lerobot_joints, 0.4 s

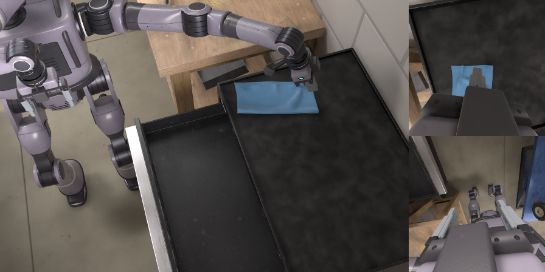R joints 125 -2 -88 80 -56 97 -95, 336 63 1140, 0 0 -100, 0 -100 0, 94. L joints 100 66 -79 27 64 -81 27, 421 791 1026, 16 37 -91, 92 -38 0, 0. Torso joints 354. Camera 1153 313 2187, -50 10 -86, 27 96 -5
{"right_j1.pos": 124.9, "right_j2.pos": -2.3, "right_j3.pos": -87.5, "right_j4.pos": 79.6, "right_j5.pos": -55.7, "right_j6.pos": 96.6, "right_j7.pos": -95.2, "right_grip.pos": 100, "left_j1.pos": 99.6, "left_j2.pos": 66.3, "left_j3.pos": -79.4, "left_j4.pos": 27.2, "left_j5.pos": 63.7, "left_j6.pos": -80.6, "left_j7.pos": 27.0, "left_grip.pos": 0, "t1.pos": 354.3}

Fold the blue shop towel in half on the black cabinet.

{"right_j1.pos": 124.9, "right_j2.pos": -2.4, "right_j3.pos": -87.5, "right_j4.pos": 79.5, "right_j5.pos": -55.7, "right_j6.pos": 96.6, "right_j7.pos": -95.2, "right_grip.pos": 100, "left_j1.pos": 96.7, "left_j2.pos": 70.6, "left_j3.pos": -78.6, "left_j4.pos": 31.2, "left_j5.pos": 64.7, "left_j6.pos": -81.3, "left_j7.pos": 31.1, "left_grip.pos": 21, "t1.pos": 354.2}
